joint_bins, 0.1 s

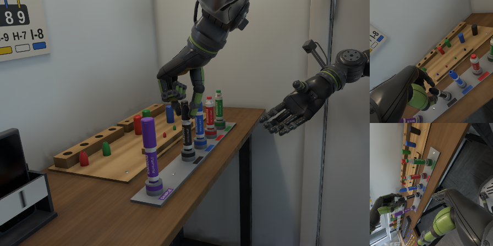R joints -22 11 -36 110 50 -37 76, 232 113 839, -6 100 8, 61 10 -79, 96, tips 15 -12 123, 21 106 124, 4 106 125, -13 107 122, -28 104 102. L joints -7 70 -30 134 12 -68 76, 334 309 854, 0 0 -100, -97 -23 0, 10, tips 12 -30 124, 19 -65 125, 7 -44 69, -10 -42 62, -21 -41 56. Torso joints 477. Camera -161 775 1045, 70 -65 -30, -70 -71 -6

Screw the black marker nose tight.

128 128 128 128 128 128 128 255 128 128 128 128 128 128 128 128 128 128 128 128 128 128 128 128 128 128 128 128 128 128 12 128 124 127 128 132 127 128 128 128 128 128 128 128 128 128 128
